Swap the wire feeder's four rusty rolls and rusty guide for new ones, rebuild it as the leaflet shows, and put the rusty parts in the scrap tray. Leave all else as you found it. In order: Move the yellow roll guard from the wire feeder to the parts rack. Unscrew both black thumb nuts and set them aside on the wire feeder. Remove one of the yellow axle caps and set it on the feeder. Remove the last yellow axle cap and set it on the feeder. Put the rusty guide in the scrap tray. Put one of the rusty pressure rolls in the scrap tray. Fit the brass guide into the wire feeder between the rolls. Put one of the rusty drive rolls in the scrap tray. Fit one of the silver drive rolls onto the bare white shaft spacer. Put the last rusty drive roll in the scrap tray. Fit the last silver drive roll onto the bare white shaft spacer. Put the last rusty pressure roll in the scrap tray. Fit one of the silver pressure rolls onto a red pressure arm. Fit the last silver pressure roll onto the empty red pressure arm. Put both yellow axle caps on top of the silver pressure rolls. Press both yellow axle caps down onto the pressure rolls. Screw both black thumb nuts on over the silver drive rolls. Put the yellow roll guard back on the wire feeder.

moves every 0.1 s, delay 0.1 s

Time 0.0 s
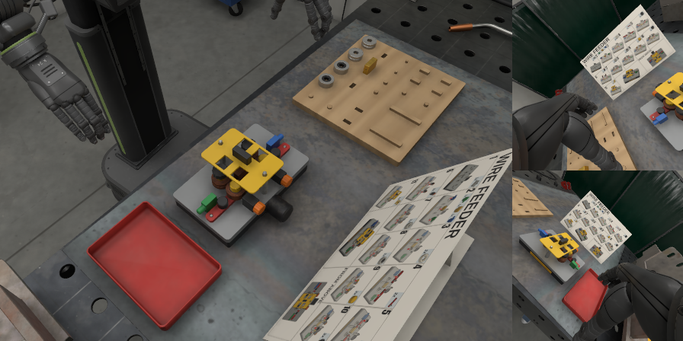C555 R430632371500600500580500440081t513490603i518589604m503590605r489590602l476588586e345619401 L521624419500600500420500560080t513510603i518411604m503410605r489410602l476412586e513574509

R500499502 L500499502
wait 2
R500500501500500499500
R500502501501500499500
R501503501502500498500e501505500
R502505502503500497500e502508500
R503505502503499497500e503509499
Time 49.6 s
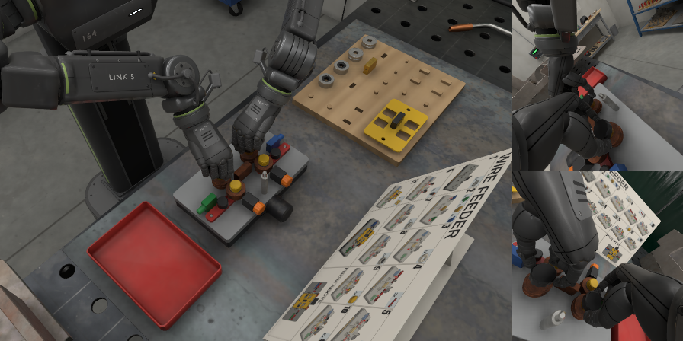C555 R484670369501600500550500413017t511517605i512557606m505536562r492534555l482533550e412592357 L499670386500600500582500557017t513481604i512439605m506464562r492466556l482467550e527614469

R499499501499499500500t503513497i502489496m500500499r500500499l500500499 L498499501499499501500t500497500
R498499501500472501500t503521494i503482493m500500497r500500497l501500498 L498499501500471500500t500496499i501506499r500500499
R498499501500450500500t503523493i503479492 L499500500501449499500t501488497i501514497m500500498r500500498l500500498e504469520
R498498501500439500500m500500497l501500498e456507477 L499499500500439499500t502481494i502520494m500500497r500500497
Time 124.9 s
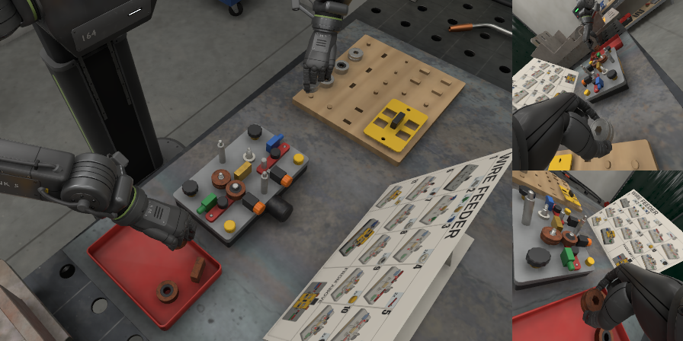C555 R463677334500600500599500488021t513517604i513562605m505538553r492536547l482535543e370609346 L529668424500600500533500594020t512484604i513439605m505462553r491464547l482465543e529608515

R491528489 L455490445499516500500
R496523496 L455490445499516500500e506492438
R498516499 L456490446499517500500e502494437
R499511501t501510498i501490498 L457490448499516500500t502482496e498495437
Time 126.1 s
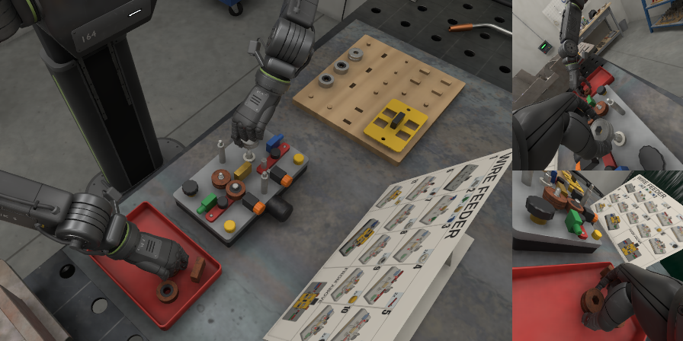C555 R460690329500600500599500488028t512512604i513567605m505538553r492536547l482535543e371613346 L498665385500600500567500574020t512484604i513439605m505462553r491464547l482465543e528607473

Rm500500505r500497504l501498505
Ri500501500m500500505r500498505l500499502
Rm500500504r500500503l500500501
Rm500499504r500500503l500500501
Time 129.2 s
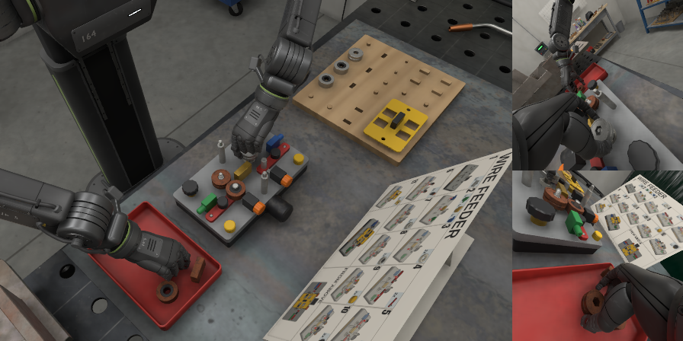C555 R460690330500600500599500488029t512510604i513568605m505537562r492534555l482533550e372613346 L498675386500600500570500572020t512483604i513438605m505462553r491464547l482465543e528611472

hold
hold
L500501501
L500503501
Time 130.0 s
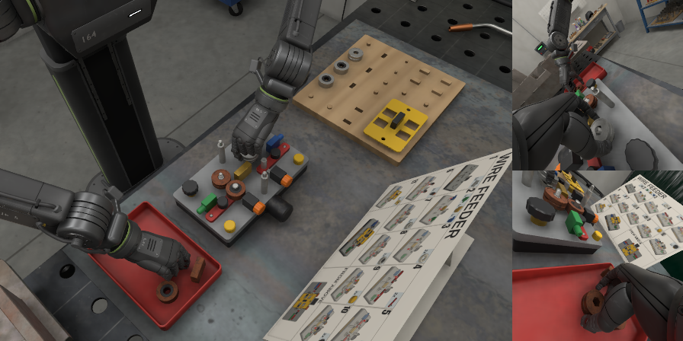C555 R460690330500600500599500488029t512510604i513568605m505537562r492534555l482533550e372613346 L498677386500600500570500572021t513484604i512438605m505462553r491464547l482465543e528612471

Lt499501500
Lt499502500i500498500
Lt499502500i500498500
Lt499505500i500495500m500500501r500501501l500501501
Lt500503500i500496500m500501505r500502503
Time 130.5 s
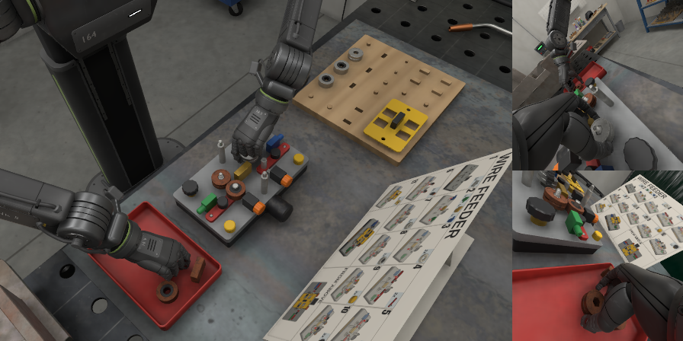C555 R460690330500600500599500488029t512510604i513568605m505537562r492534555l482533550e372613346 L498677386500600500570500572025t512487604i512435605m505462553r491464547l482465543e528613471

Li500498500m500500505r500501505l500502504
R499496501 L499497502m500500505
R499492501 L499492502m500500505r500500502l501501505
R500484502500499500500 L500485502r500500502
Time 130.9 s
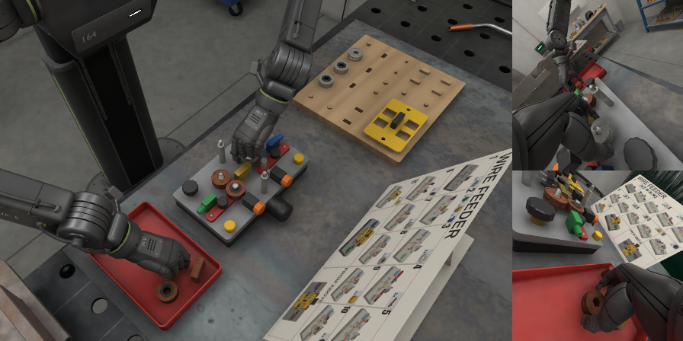C555 R460689330500600500599500488029t512510604i513568605m505537562r492534555l482533550e371613346 L498677386500600500570500572029t512489604i512432605m505463559r491466552l481467546e528612472

R501475504500498500500 L501477503l501500503
R504469509500495500500t500499500i500501500 L507475510500497500500t500501500i500499500m500500501r500500502
R508466517500490500500e501487501 L515477521500493500500r500500502l500500501
R513468525500484500500 L525485534500488500500
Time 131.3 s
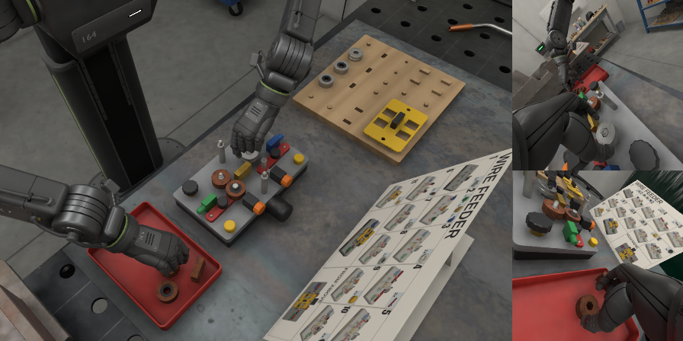C555 R461682331500600500600500491030t512510604i513569605m505537562r492534555l482533550e370610346 L499670387500600500568500573029t512490604i512432605m505463562r491466554l482467550e529609475

R518470532500479500500 L533492545500485500500r500500501e508492553
R520475536500477500500 L539499552500483500500e506496560
R521478538500476500500 L541502555500482501500e502497562
R520483538500475500500 L542503556500481501500
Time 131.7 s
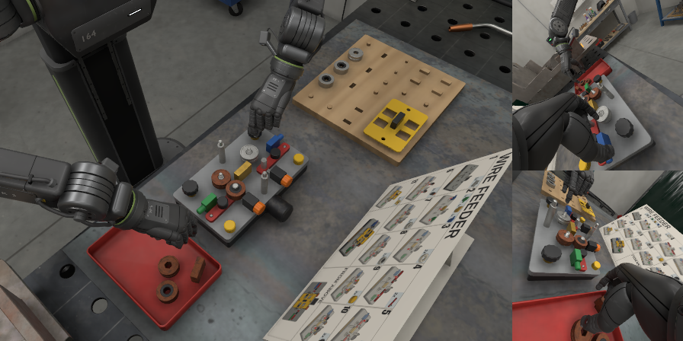C555 R467673341500600500599500514031t512510604i513569605m505537562r492534555l482533550e374607346 L510668401500600499555500583030t512490604i512431605m505463562r491466555l482467550e531607494

R520486537500475500500 L542502557501481500500
R519488537501475500500 L542502557501480500500
R520488537501475500500 L542503557501481500500
R520489537501476500500 L543503557501481500500e484508555
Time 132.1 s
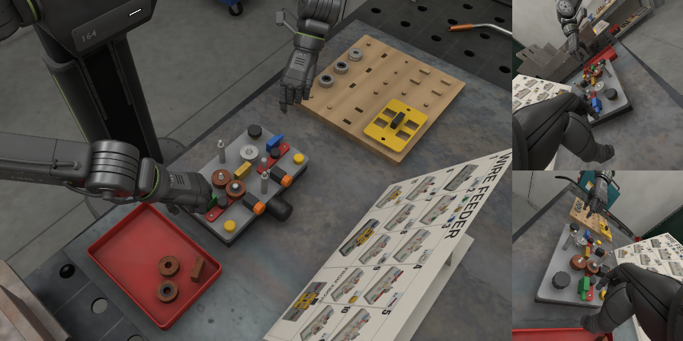C555 R474668352500600500591500541031t512510604i513569605m505537562r492534555l482533550e382609346 L524669419500600499536501593030t512490604i512431605m505463562r491466555l482467550e529609515

R520489536500476500500 L543503556501481500500
R518491534500478500500 L543503556501480500500
R515493530500480499500e530500505 L542502556501480500500
R512496525500483499500e526500505 L542502557501480500500
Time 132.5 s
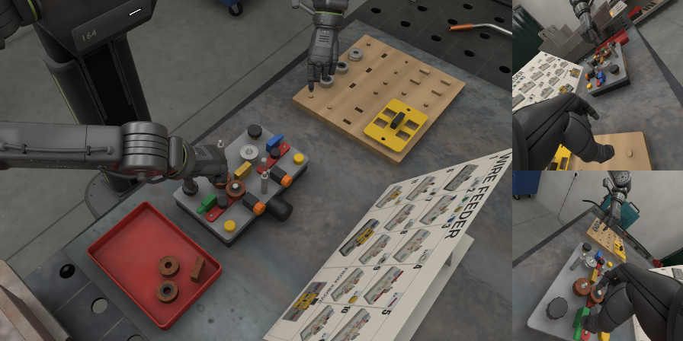C555 R480665364499600500578501563031t512510604i513569605m505537562r492534555l482533550e392609347 L539670437500600499515501599030t512490604i512431605m505463562r491466555l482467550e522613531

R510500520500487499500e520504504 L542502556500481499500
R506503514501491500500e515507503 L542502556501481499500
R503507508e510507502 L542503556501481500500
R501507503 L540503553501481500500
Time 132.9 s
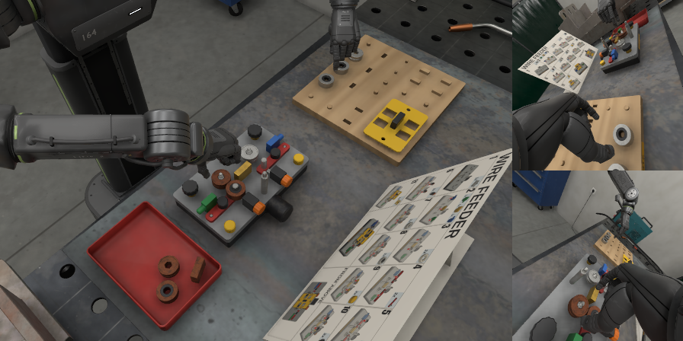C555 R484665370500600500568500574031t512510604i513569605m505537562r492534555l482533550e397610348 L553671455500600499493501600030t512490604i512431605m505463562r491466555l482467550e515617543

R499505501500499500500 L537503549501483500500
L531504541501486499500
L525507533501489499500
L517509523501492499500
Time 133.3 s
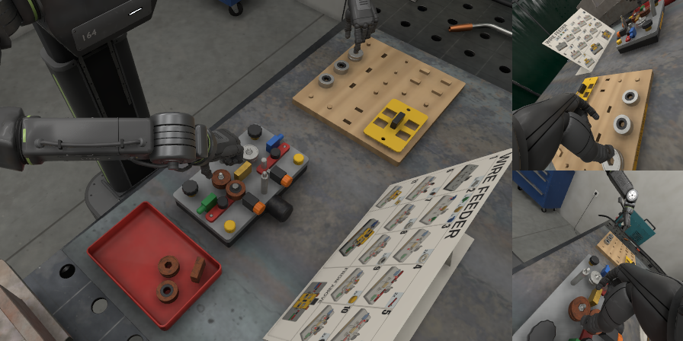C555 R484667371500600500566500575031t512510604i513569605m505537562r492534555l482533550e398611348 L565672470499600499475500597030t512490604i512431605m505463562r491466555l482467550e511619547

L509510514
L503507506
L500504502500499500500
hold
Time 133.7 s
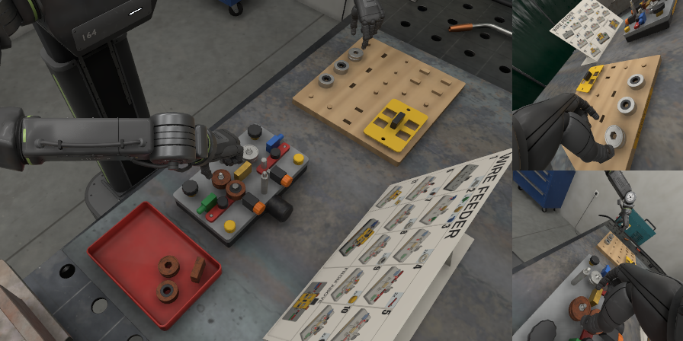C555 R484667370500600500566500575031t512510604i513569605m505537562r492534555l482533550e398611348 L569676475500600500470500595030t512490604i512431605m505463562r491466555l482467550e511619548

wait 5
R498500499 L498498499
hold
hold
R498499499 L498499499
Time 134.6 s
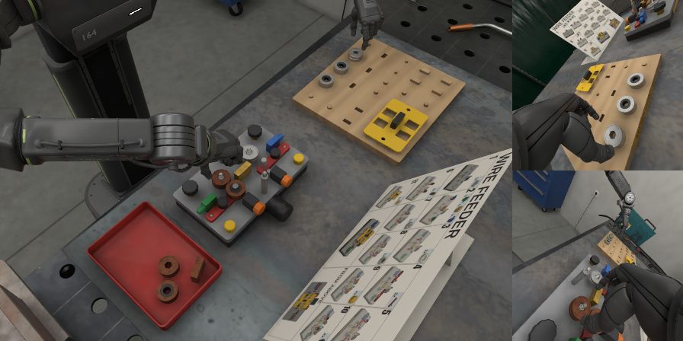C555 R484667370500600500566500575031t512510604i513569605m505537562r492534555l482533550e398611348 L569676474500600500469500595030t512490604i512431605m505463562r491466555l482467550e511619548

hold
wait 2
R499503500 L499502500
R499507500 L499507500
R499514500 L499513499
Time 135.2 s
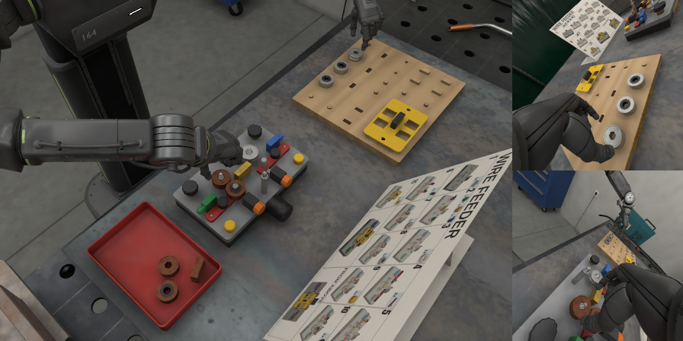C555 R484668370500600500566500575031t512510604i513569605m505537562r492534555l482533550e398612348 L569677474500600500469500595030t512490604i512431605m505463562r491466555l482467550e511619548

R498519500 L499518499500500499500
R498521500 L498521499
R498520501t500503500i500497500 L498521500t500497500i500503500
R499516501t500505500i500495500 L498516500t500495500i500505500
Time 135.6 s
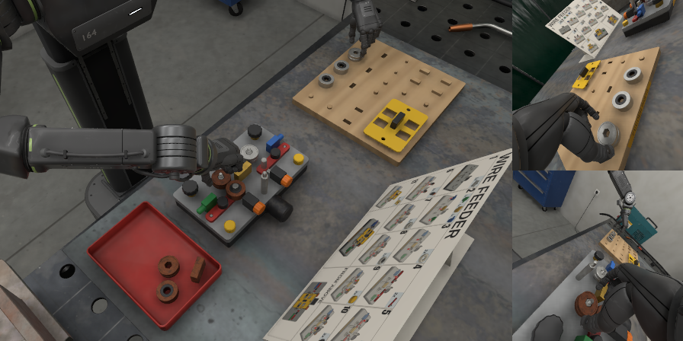C555 R484674370499600500567500575030t512510604i513569605m505537562r492534555l482533550e398615348 L569683474500600500469500595030t512490604i512432605m505463562r491466555l482467550e512619546

R499512501499500499500t500505500 L499511500i500505500
Rt500504500i500495500 L499506500t500496500i500505500
Rt500504500i500495500 Lt500496500i500505500
R498500500t500499500i500499500 Lt500501500i500503500
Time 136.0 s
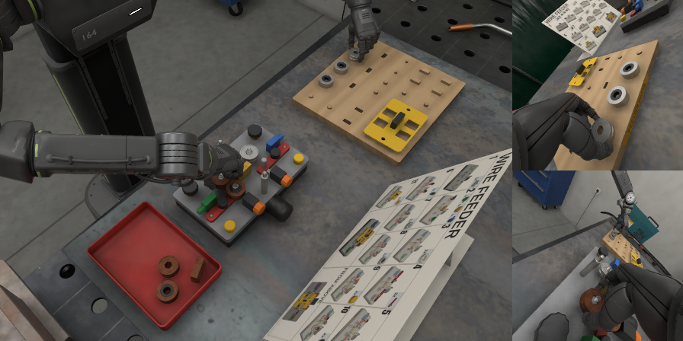C555 R484677370500600499566500575023t512514604i513564605m505537562r492534555l482533550e398617348 L569686474500600500469500595023t512486604i512437606m505463562r491466555l482467550e513619546

Rt501506499i501494499l500500499 Lt501494499i501507499
Rt501513497i501487497m500500497r500500498l500500498 Lt502487498i502513497m500500497r500500498l500500498
Rt502518496i502482496 Lt502481496i502518495l501500498
Rr500500497l500500498 Lr500500498
Rt501515498i502484497m500500497l500500498 Lt501487498i501512498m500500497r500500498l501499498
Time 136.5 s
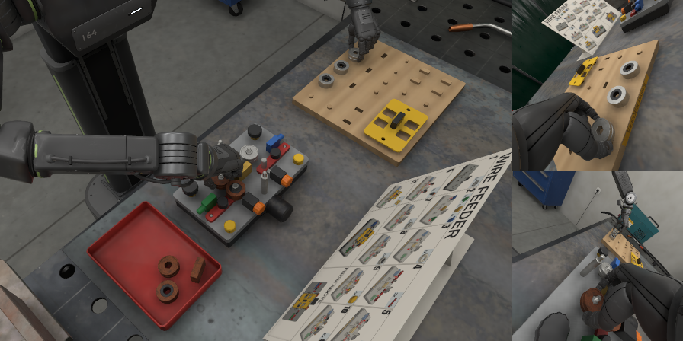C555 R484677370500600499566500575021t513516604i513562605m505537560r492534554l482533548e398617348 L569686474500600500469500595021t513485604i513439605m505463559r491466553l482467548e513619546

R499497500t500507499i500492499r500500498 L498496500t500492499i501508499r500500498l501500498
R499492500m500500497r500500498l501500498 L498492500m500500497r500500498l500500498
R499486500m500500497r500500498e500491501 L499486500m500500497r500500498l500500498
R498480500r500500498l500501498 L499481500r500500498l500500498
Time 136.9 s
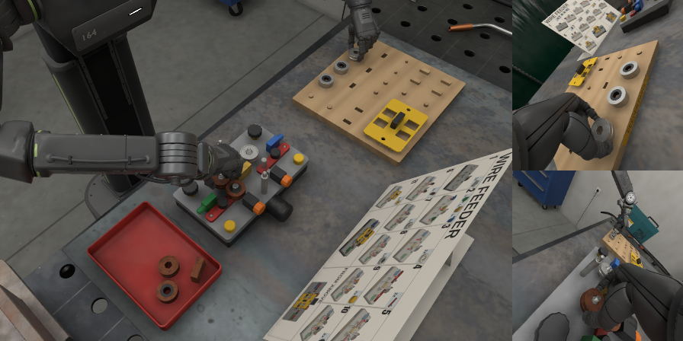C555 R484676370500600499566500575022t513516604i512563605m505537556r492534551l482533546e398616348 L569685474500600500469500595022t513485604i513438605m505463556r492466551l482467546e512619546

R498477500t500509499i501491499m500500498r500500498 L496479497500501500500
R498478500t500510498i501490498m500501498r500501498l500500498 L491481491500502500500t500491498i501509498m500499499r500499498l500499498
R497481498501502500500l500501498 L483484481500505500500t500489498i501511498m500499499
R493487495501505500500t500511498i501489498 L475486469500509500500t501487498i502513498m500499499
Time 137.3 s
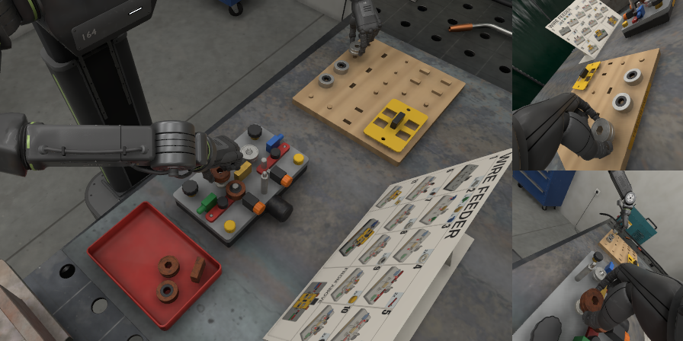C555 R484670370500600499567500575022t513516604i512562605m505537554r492534549l482534544e397612348 L567680473500600500471500596022t512485604i513438605m505463554r492466549l482466544e512619547

R488492489501510500500t500513498i502487497r500501499 L466487458500512500500t501485497i501514497m500500499r500499499l500499499
R483497484500515500500t500515497i502485497 L459488450500514500500t502483497i502516496
R479500479500520500500t501516497i502484496e472490496 L455489446500515500500t502481496i502518495
R475502476500523500500t501518496i502482496r499501499 L453489444500516500500r500499499e519492473
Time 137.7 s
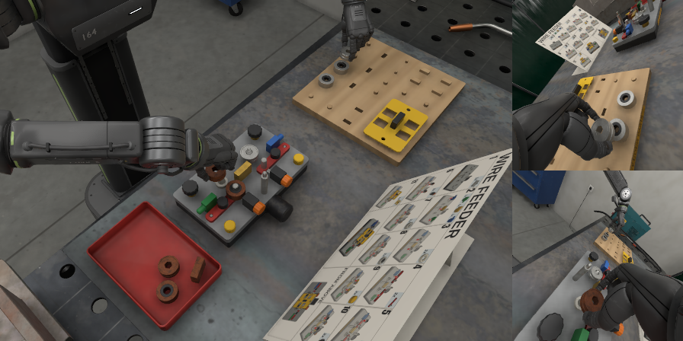C555 R481667366500600500575500566021t512516604i513562605m505538553r492535548l482535543e390610346 L557676459500600500483500599021t512484604i513439605m505462553r492465548l482465543e515617542

R473503474500524500500 L453489443500516500500e521489467
R472503473500525500500 L453488443499517501500e523485464
R472504473500525500500 L453489443499517501500e524484457
R472504473500526500500 L454489443499516501500
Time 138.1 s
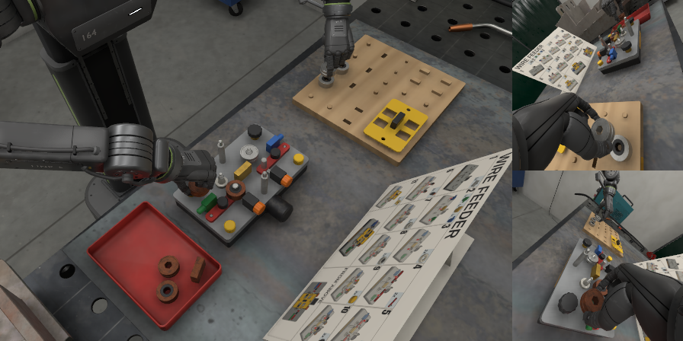C555 R472669358500600500590500544021t512516604i512562605m505538553r491536547l482535543e379607346 L542673441500600500501500600021t512484604i513439605m505462553r492464547l482465543e522613532

R472506473500526500500 L454489443499516500500
R473509473500526500500 L454490444500516500500
R473514474500525500500 L453490444500516500500e516485443
R475519475500524500500 L453489443499516500500e513486438
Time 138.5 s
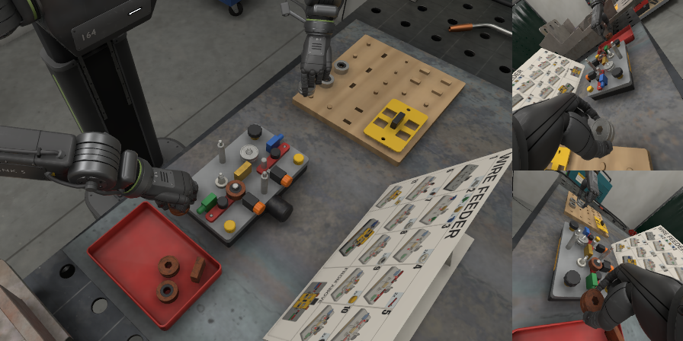C555 R464671349500600500599500516021t512516604i512562605m505538553r491536547l482535543e369605347 L527670423500600501520499598021t512484604i513439605m505462553r492464547l482465543e529609515

R477525478500521500500 L454489443499516500500e509487436
R481529482500517500500e487515500 L454489443499516500500e505490435
R486531488500512500500e492520499 L454489444499516500500e501494434
R492529493 L454489443499516500500e496494432
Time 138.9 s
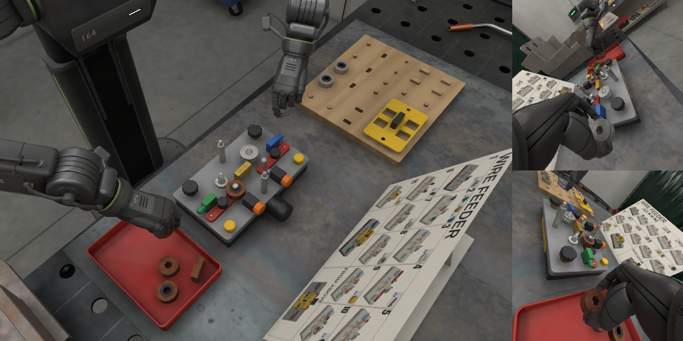C555 R457680342500600501600500493021t512516604i512562605m505538553r491536547l482535543e363609347 L512667404500600501537499593021t512484604i513439605m505462553r492464547l482465543e531605494

R496524498499504500500 L454489444499516501500e492498432
R498518501 L454490444499516500500e487501431
R499513502t501509498i501491498 L456491447499516500500e484505436
R500508502t500501500i500499500 L459492450499515500500e481507440
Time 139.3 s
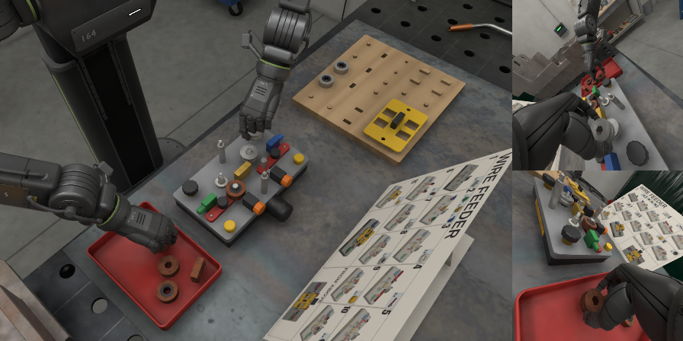C555 R455688341500600500599500488021t512516604i512562605m505538553r491536547l482535543e364613347 L497663386500600501553499585021t512484604i513439605m505462553r492464547l482465543e527604472

R500506501t500499500i500501500 L465496458499512500500e481508449
Rt500499500i500501500 L472502466499510500500
Rt500498500i500502500 L481507477
Rt500497500i500503500 L490509487499504500500
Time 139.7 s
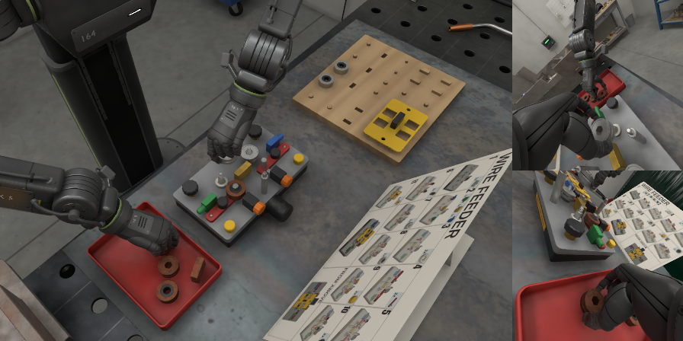C555 R455690340500600500599500488024t512514604i512564605m505538553r491536547l482535543e365614347 L486663372501600501565499576021t512484604i513439605m505462553r492464547l482465543e521607458

R500499502t500496500i500505500m500499503r500500502l500499503 L496508495
Rt500498500i500503500m500499506r500499503
Rm500499506r500498506l500498505
Rt501500500m500500505
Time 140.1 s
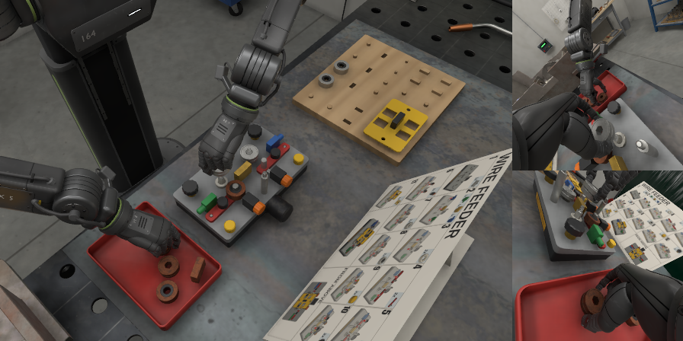C555 R455690341500600500599500488029t512511604i512568605m505537557r491535549l482534545e365614347 L484666370500600500566499575021t512484604i513439605m505462553r492464547l482465543e520609456

Rm500500504r500500503l500500502
Rr500500502l501500501
Rl501500501
Rr500500502 Lt503482496
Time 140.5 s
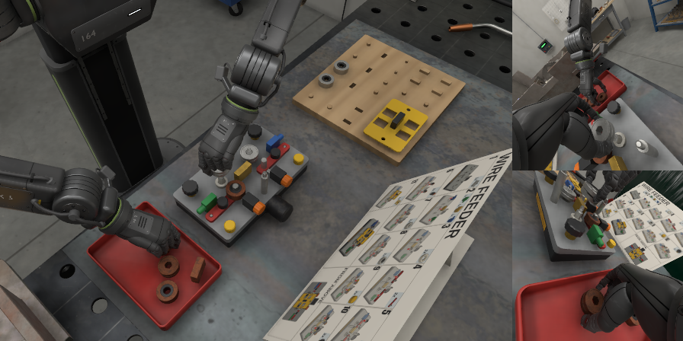C555 R455690341500600500599500488029t513511604i512568605m505536562r491534554l482533548e365614347 L484666370500600500566499575021t512484604i513439605m505462553r492464547l482465543e520609456

Rl500500501
Rr500500501l500500501
hold
hold
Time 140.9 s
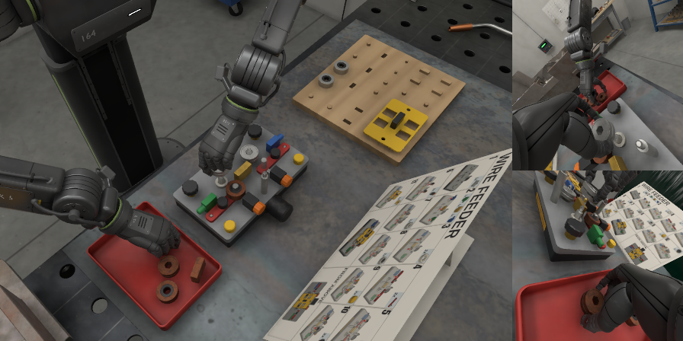C555 R455690341500600500599500488029t513511604i512568605m505537562r491534555l482533550e365614347 L484666370500600500566500575021t514484604i513439605m505462553r492464547l482465543e520609456

hold
L500499502
R501499503 L501500503
hold
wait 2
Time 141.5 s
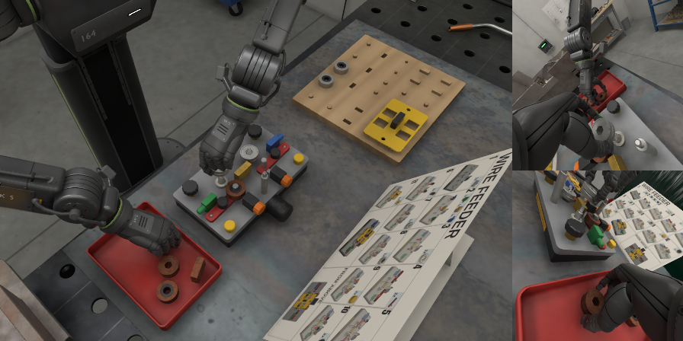C555 R455690341500600500599500488029t513511604i512568605m505537562r491534555l482533550e365614347 L484666370500600500566500575021t514484604i513439605m505462553r492464547l482465543e521609456

hold
L500501502500501500500
L500503502500503500500
L500506502500505500500
L499508502499506500500
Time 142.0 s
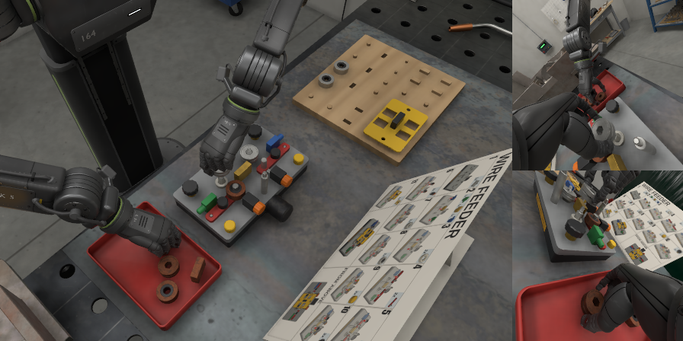C555 R455690341500600500599500488029t513511604i512568605m505537562r491534555l482533550e365614347 L484667370500600500568499573021t514484604i513439605m505462553r492464547l482465543e521610456

L499509502499505500500
L499509502
L500509501
L500509501
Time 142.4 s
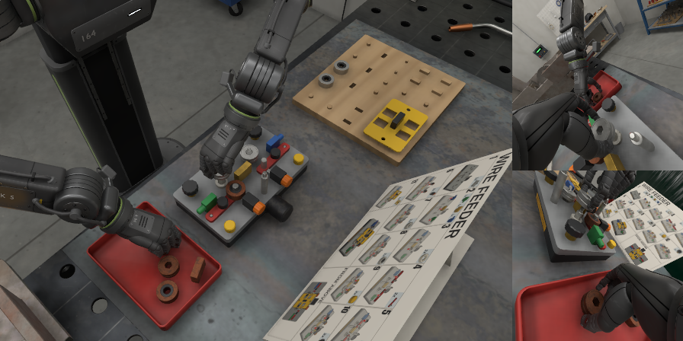C555 R455690341500600500599500488029t513511604i512568605m505537562r491534555l482533550e365614347 L484670370500600500571500570021t514484604i513439605m505462553r492464547l482465543e521613456

L500509501t500481496
L500508502
L500508502500500500500
L500507502
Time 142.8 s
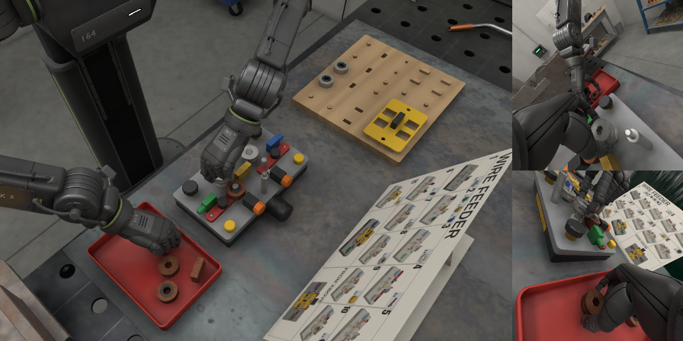C555 R455690341500600500599500488029t513511604i512568605m505537562r491534555l482533550e365614347 L484673370500600500571500570021t513484604i513439605m505462553r492464547l482465543e520615455

hold
hold
hold
hold
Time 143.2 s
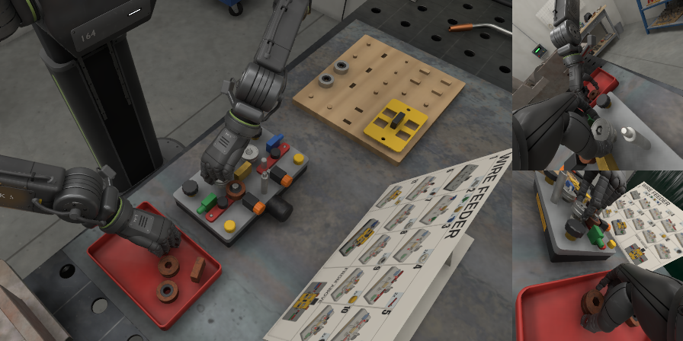C555 R455690341500600500599500488029t513511604i512568605m505537562r491534555l482533550e365614347 L484675370500600500572500570021t513484604i513439605m505462553r492464547l482465543e520616455

hold
L500502501
L500504502e499501497
L500506502e499503497
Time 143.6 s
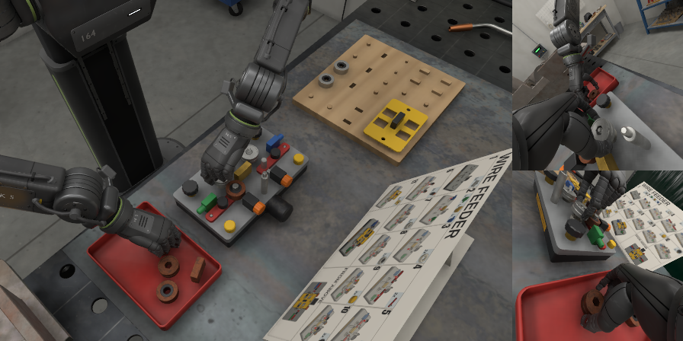C555 R455690341500600500599500488029t513511604i512568605m505537562r491534555l482533550e365614347 L484675370500600500571500570021t513484604i513439605m505462553r492464547l482465543e520616455

L500506501t501486497i501513497e499502498
L500505501t500495499i500505499
L500503501t500501500i500499500
Lt500501500i500499500
